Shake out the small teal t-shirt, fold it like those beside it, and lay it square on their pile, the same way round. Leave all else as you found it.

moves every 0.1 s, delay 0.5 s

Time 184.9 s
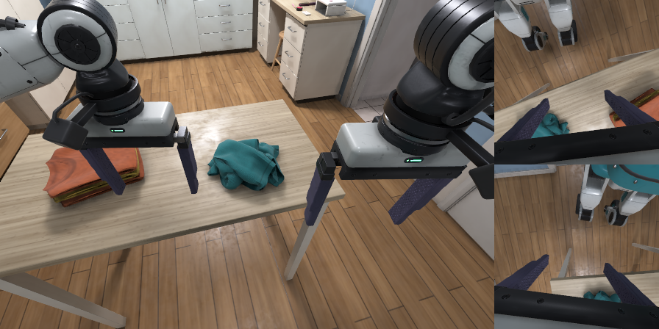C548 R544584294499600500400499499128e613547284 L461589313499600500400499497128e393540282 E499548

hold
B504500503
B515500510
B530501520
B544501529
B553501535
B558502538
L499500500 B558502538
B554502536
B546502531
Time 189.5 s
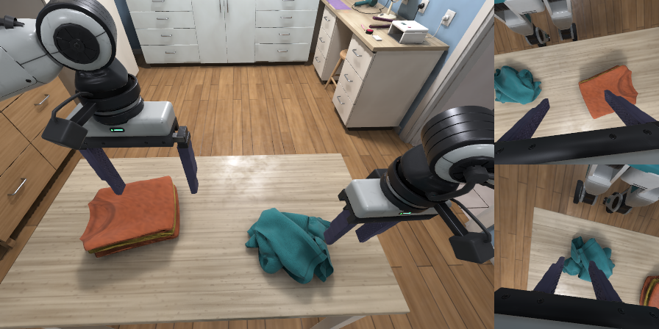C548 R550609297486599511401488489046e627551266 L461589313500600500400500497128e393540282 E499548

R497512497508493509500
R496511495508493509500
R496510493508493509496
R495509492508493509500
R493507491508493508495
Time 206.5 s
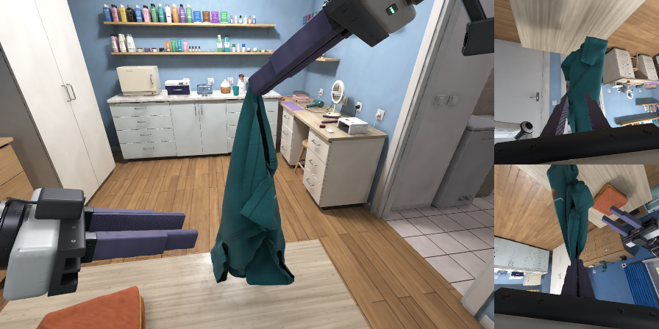C528 R505514331433559545434481427002e604525292 L482559312577541549444506583038e371557238 E492527

L500500500
hold
hold
L500500500500500500496
hold
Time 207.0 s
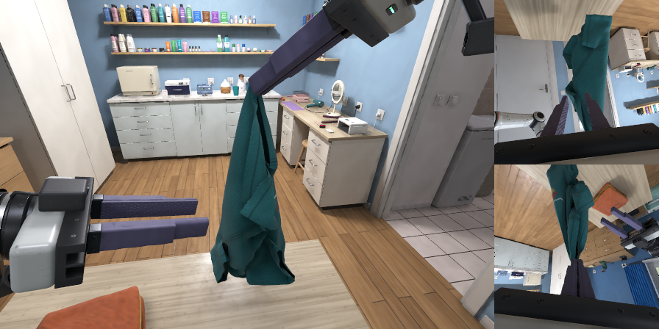C528 R505514331433559545434481427002e604525292 L486554311583531545452500588038e372560240 E492527

hold
hold
hold
hold
L502501503500504500500e502500505
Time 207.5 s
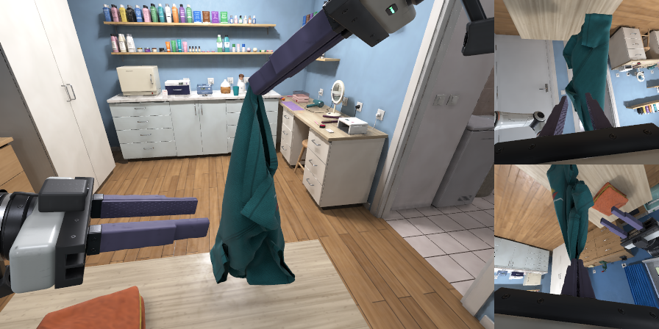C528 R505514331433559545434481427002e604525292 L486554311584531545452500588041e372560240 E492527

L504500506500508499500
L507500507500511497503
L510499507501513496500
L512499507501514496500
L513499506501514497497
L514499504501514497500
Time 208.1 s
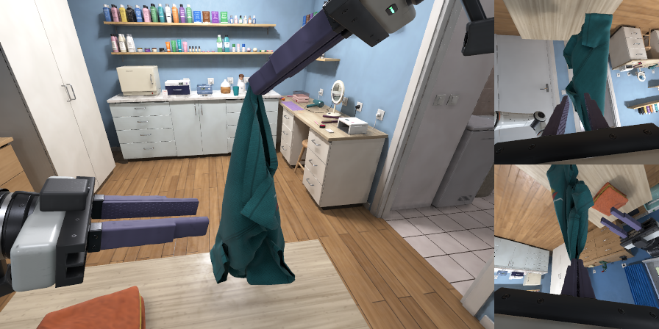C528 R505514331433559545434481427002e604525292 L487554311584531545453500588035e373560241 E492527

L516498502501514496500
L517499501501509497500
L517501502500504499500
L518503502500501500500
L518505502e507499508
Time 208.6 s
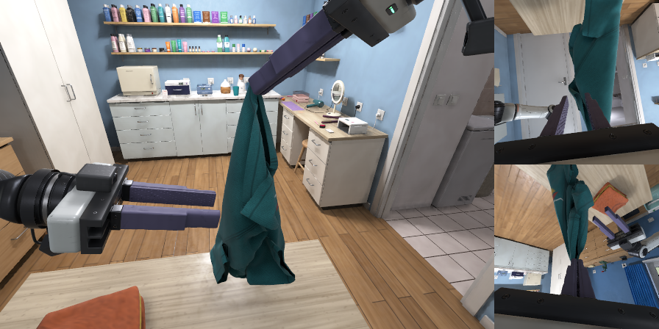C528 R505514331433559545434481427002e604525292 L492554315594525522478501597038e381569252 E492527

L516504502500499500503
L512503500
L507501499
hold
L500500500500500500503
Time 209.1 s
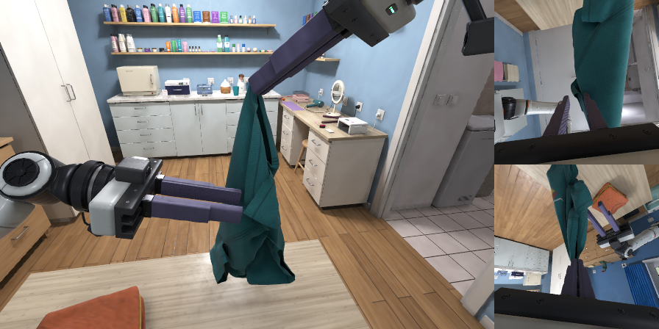C528 R505514331433559545434481427002e604525292 L501554316597521507493501600032e390573262 E492527

L499500500500500500496
hold
hold
hold
hold
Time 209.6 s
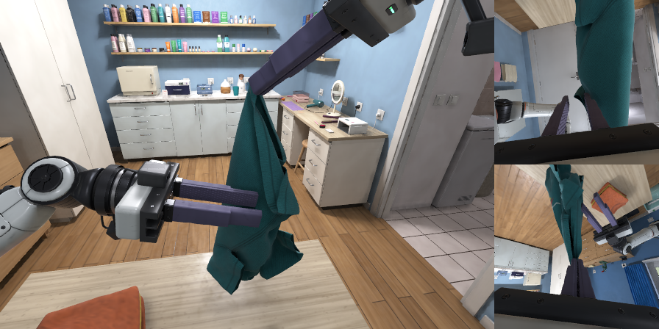C528 R505514331433559545434481427002e604525292 L507555317597521508492501600035e392573264 E492527

hold
hold
hold
hold
hold
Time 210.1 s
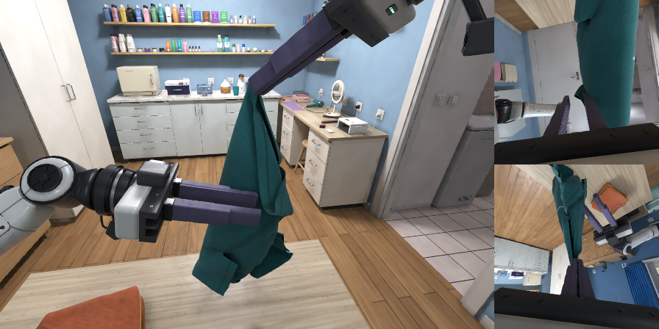C528 R505514331433559545434481427002e604525292 L506555317597521508492501600031e392573264 E492527

hold
hold
hold
hold
hold
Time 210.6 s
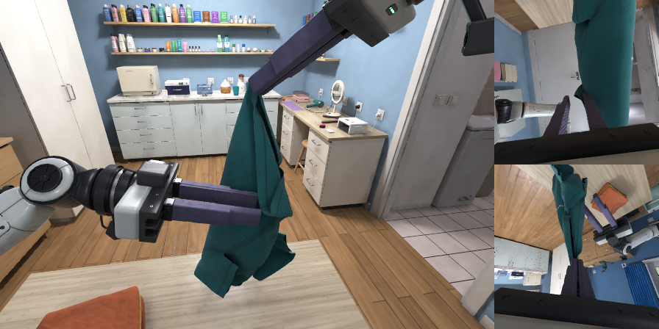C528 R505514331433559545434481427002e604525292 L506555317597521508492501600031e392573264 E492527

hold
hold
hold
hold
hold
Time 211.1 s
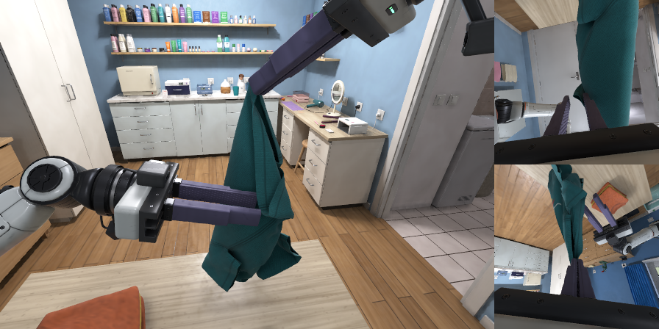C528 R505514331433559545434481427002e604525292 L506555317597521508492501600031e392573264 E492527

hold
hold
hold
hold
hold
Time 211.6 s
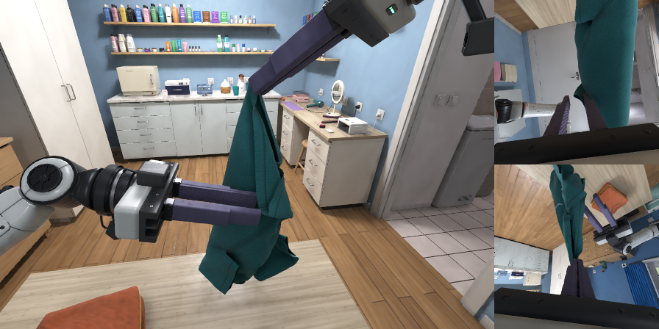C528 R505514331433559545434481427002e604525292 L506555317597521508492501600031e392573264 E492527

hold
hold
hold
hold
hold
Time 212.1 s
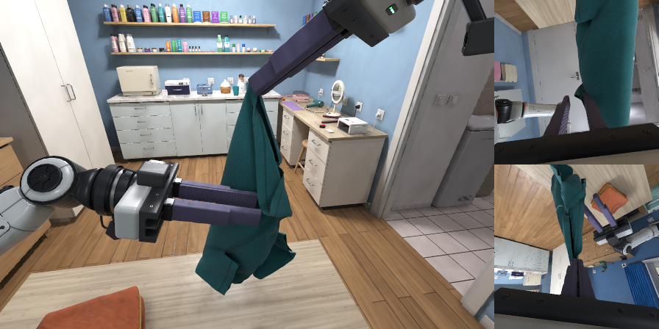C528 R505514331433559545434481427002e604525292 L506555317597521508492501600031e392573264 E492527

hold
hold
hold
hold
hold
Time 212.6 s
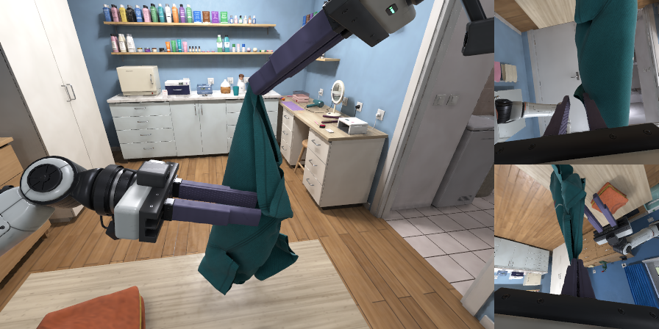C528 R505514331433559545434481427002e604525292 L506555317597521508492501600031e392573264 E492527

hold
hold
hold
hold
hold
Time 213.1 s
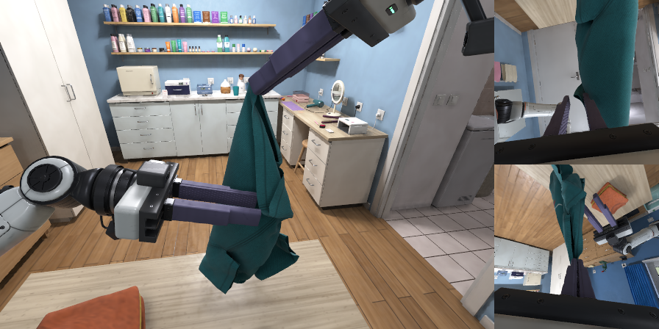C528 R505514331433559545434481427002e604525292 L506555317597521508492501600031e392573264 E492527

hold
hold
hold
hold
hold
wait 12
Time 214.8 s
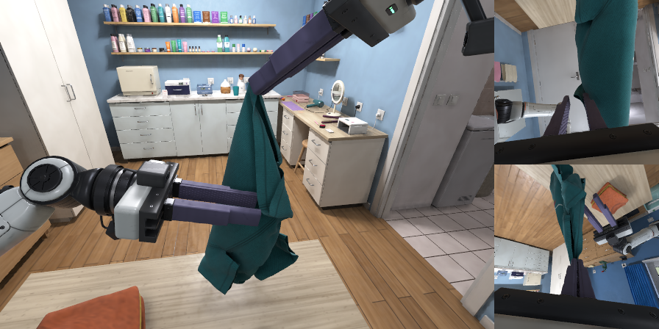C528 R505514331433559545434481427002e604525292 L506555317597521508492501600031e392573264 E492527

hold
hold
hold
hold
hold
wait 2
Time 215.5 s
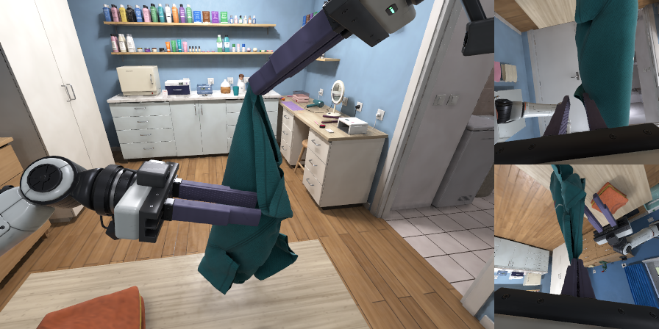C528 R505514331433559545434481427002e604525292 L506555317597521508492501600031e392573264 E492527

hold
hold
hold
hold
hold
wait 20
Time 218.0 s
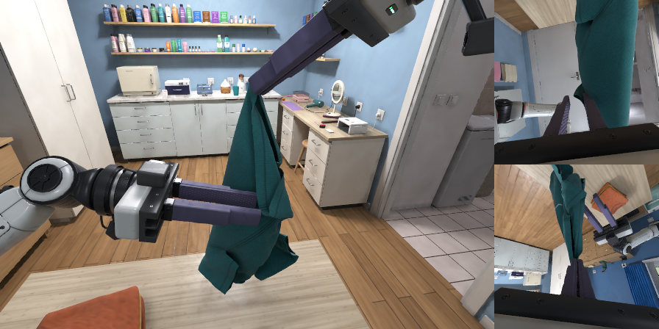C528 R505514331433559545434481427002e604525292 L506555317597521508492501600031e392573264 E492527

hold
hold
hold
hold
hold
hold
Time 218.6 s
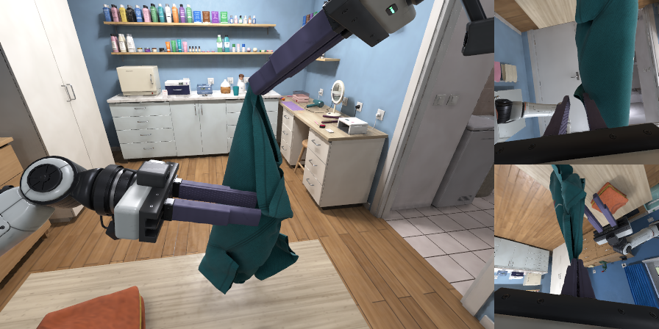C528 R505514331433559545434481427002e604525292 L506555317597521508492501600031e392573264 E492527

hold
hold
hold
hold
hold
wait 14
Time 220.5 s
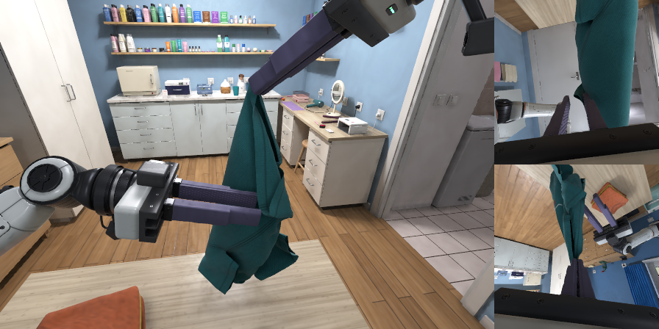C528 R505514331433559545434481427002e604525292 L506555317597521508492501600031e392573264 E492527

hold
hold
hold
hold
hold
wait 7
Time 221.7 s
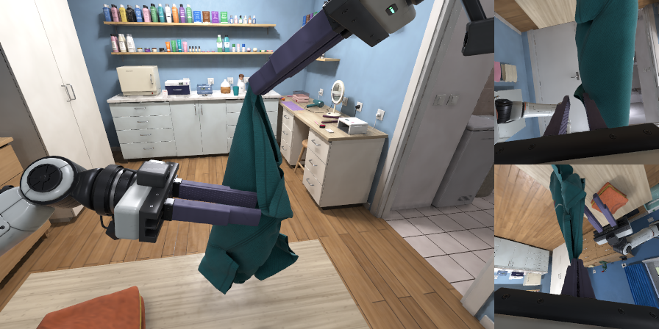C528 R505514331433559545434481427002e604525292 L506555317597521508492501600031e392573264 E492527

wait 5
L501501500500496500500
L502501500501491500505
L502501500501488500500
L502501500500485499503
L502501500500484499500
L502501499501484499500
L502500498501485499500
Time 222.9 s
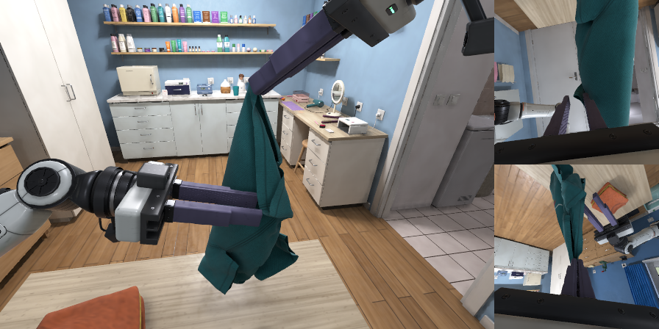C528 R505514331433559545434481427002e604525292 L507555317597521512487501599031e391572263 E492527

L502500497500486499500
L503500500500486499500
L504499502500485499500
L507499504500489499500
L510500505
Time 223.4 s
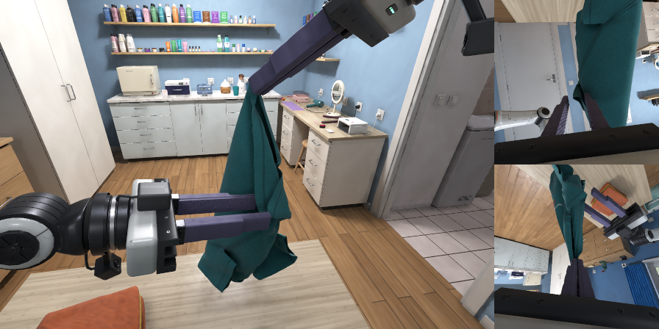C528 R505514331433559545434481427002e604525292 L508556317590520539460499592034e384566258 E492527

L510501506501499500504
L508502505
L505501503
L502500501500500500497
hold
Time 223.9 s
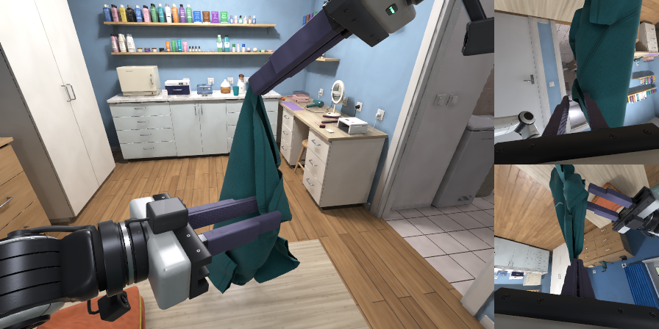C528 R505514331433559545434481427002e604525292 L511556317579518558441500581034e389574260 E492527

hold
hold
hold
hold
hold
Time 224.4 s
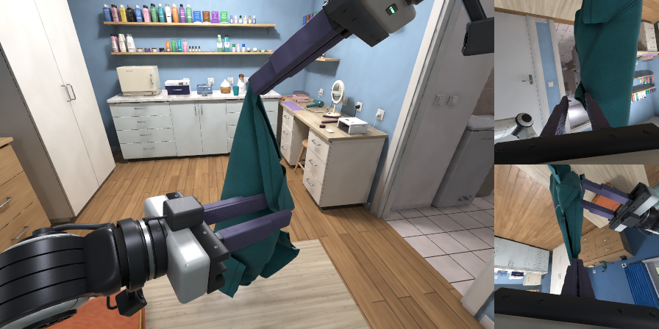C528 R505514331433559545434481427002e604525292 L514556319579518559440500580038e393576264 E492527

hold
hold
hold
hold
hold
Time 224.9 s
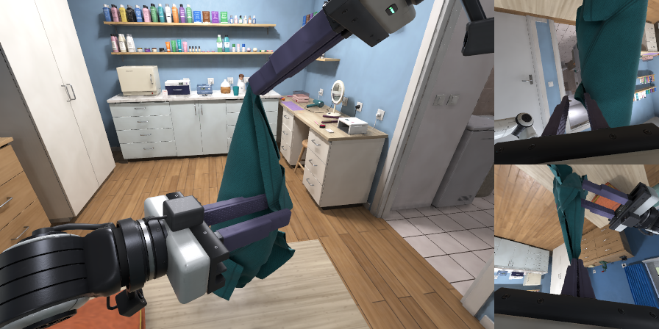C528 R505514331433559545434481427002e604525292 L514556319579518559440500580035e393576264 E492527

hold
hold
hold
hold
hold
